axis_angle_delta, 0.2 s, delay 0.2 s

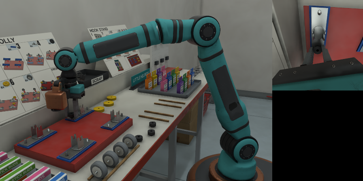R 684 458 58, 0 1 -100, -97 -24 0, 27. Base. Camera 38 1196 447, 41 -86 -30, -90 -43 -2

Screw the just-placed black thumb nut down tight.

position: 0.0 -0.1 0.0; rotation: -0.01 0.03 -1.00 0.7; gripper: 4.2
base: 0.0 0.0 0.0
